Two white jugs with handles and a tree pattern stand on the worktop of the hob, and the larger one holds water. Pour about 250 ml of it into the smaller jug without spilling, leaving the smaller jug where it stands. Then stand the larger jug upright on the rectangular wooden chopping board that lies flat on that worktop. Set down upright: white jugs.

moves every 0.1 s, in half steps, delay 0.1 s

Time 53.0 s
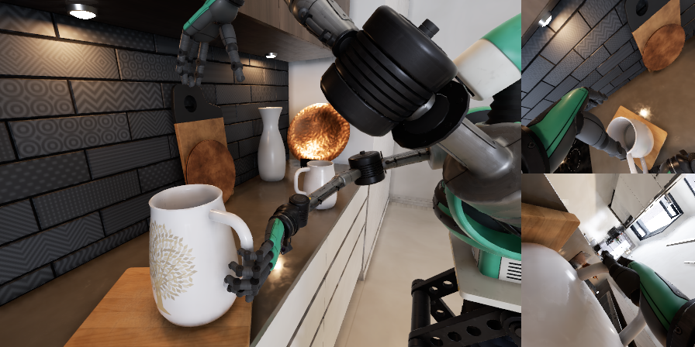C516 R478574353404495472526525407000t565597577i524608614m505603620r486589611l467574594e579557445 L476490388500600500586500448096t515512623i521394624m504394625r487393622l472396602e529496320

Rt495503500i501517488m500529483r498535484l495534490
Rt495502500i501508493r499515488l497517490
Rt493503500m500505495r499506495l499506495
R502498499m500502498l499504496
R506500499t494502500
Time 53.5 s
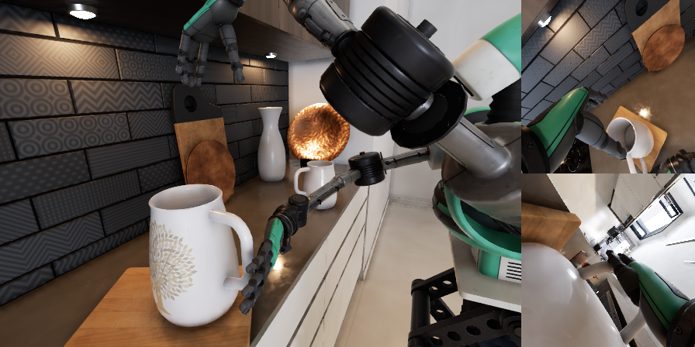C516 R478574354404494471527524407030t558603575i527643597m505652603r483644598l461620588e579557445 L476490389500600500586500448096t515512623i521394624m504394625r487393622l472396602e529496320

R511500498t497501500r500500499
R526504496r500499500
R541504494498500501500t502500500
R557502493r500499500
R567496494t502500500r500499500
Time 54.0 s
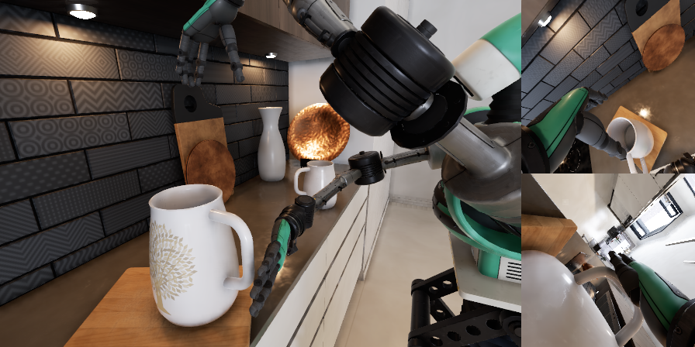C516 R483575353404494471526524407029t554604575i527643597m504653602r483642601l460623585e580558448 L475490388500600500586500448096t515512623i521394624m504394625r487393622l472396602e529496320

R569480502t499500500r500503496
R569466509t501500500
R565456514t498501500
R561456514
R551462513t499500500
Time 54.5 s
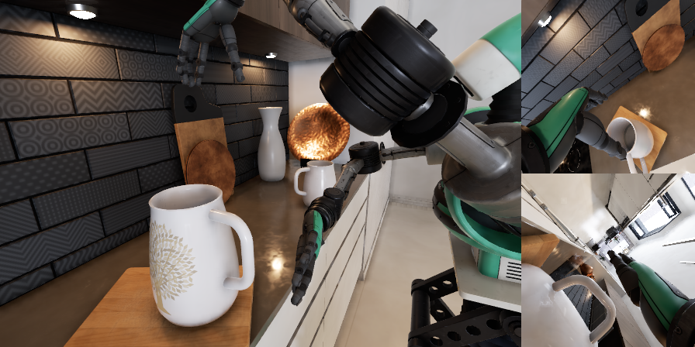C516 R500569354404494472526523406029t555604575i527643597m504653602r483641602l460623585e584550460 L476490389500600500586500448096t515512623i521394624m504394625r487393622l472396602e529496320

R542468511t499500500
R530478507t501499500
R519486505
R508492502t502500500
hold
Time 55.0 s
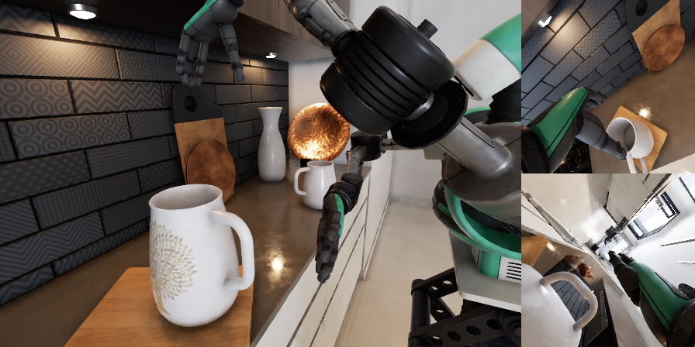C516 R510562357404494472526523406030t555604575i527643597m504653602r483642602l460623585e586542467 L476490389500600500586500448096t515512623i521394624m504394625r487393622l472396602e529496320

hold
hold
hold
R500500500
R498502501
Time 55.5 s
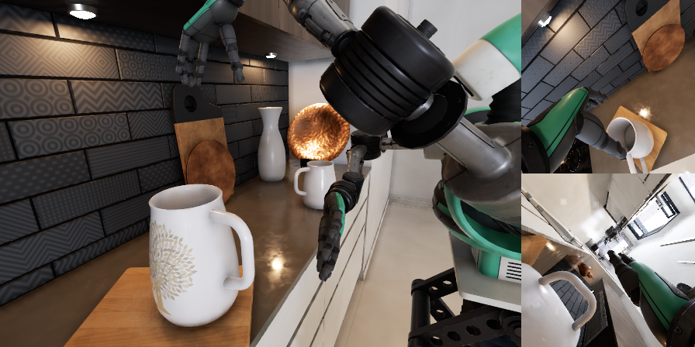C516 R510562357404494472526523406030t556604574i527643597m504653602r483642602l460623585e586542467 L476490389500600500586500448096t515512623i521394624m504394625r487393622l472396602e529496320

hold
R498500501
hold
hold
hold
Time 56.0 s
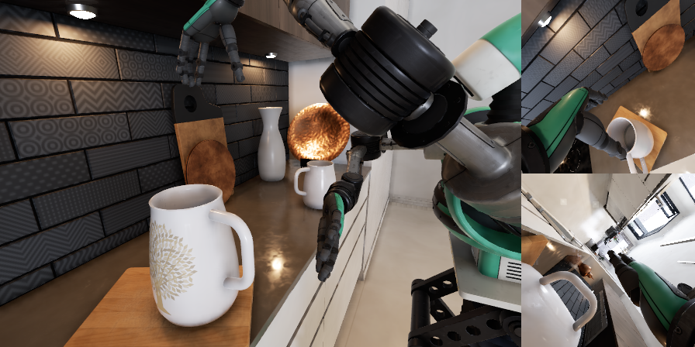C516 R510562357404494472526523406030t556604574i527643597m504653602r483642602l460623585e586542467 L476490389500600500586500448096t515512623i521394624m504394625r487393622l472396602e529496320

hold
hold
hold
hold
hold
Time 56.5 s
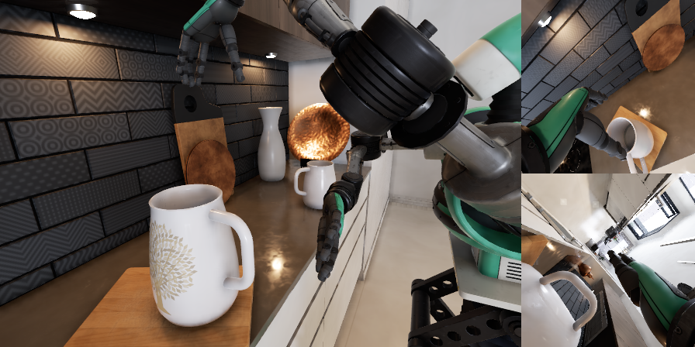C516 R510562357404494472526523406030t556604574i527643597m504653602r483642602l460623585e586542467 L476490389500600500586500448096t515512623i521394624m504394625r487393622l472396602e529496320

hold
hold
hold
hold
hold
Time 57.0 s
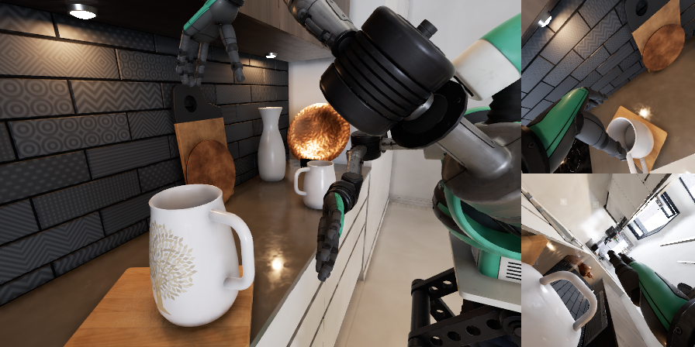C516 R510562357404494472526523406030t556604574i527643597m504653602r483642602l460623585e586542467 L476490389500600500586500448096t515512623i521394624m504394625r487393622l472396602e529496320

hold
hold
hold
hold
hold
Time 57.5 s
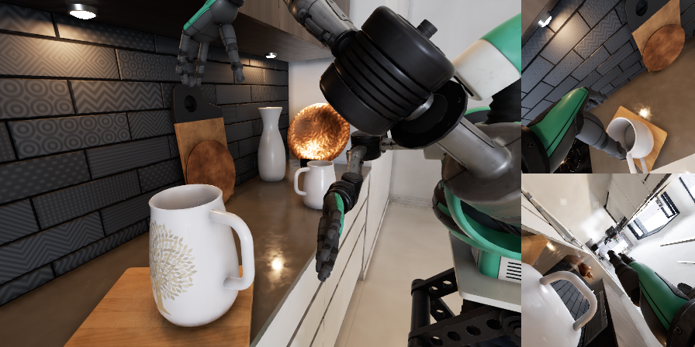C516 R510562357404494472526523406030t556604574i527643597m504653602r483642602l460623585e586542467 L476490389500600500586500448096t515512623i521394624m504394625r487393622l472396602e529496320

done
